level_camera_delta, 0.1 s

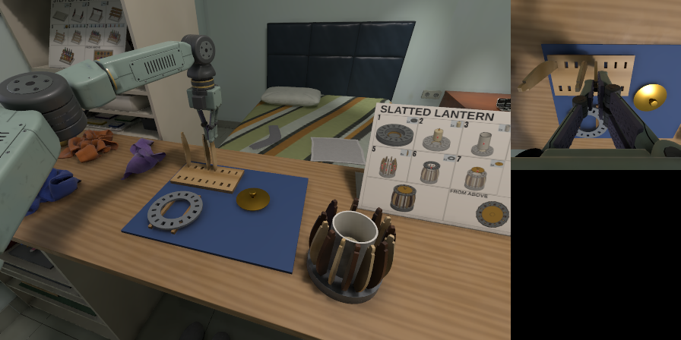R -153 327 681, 0 100 0, 96 0 -28, 5. Base. Camera 1265, -1 57 82, 100 2 0

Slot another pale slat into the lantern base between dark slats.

R500490500500500500495 B500500500
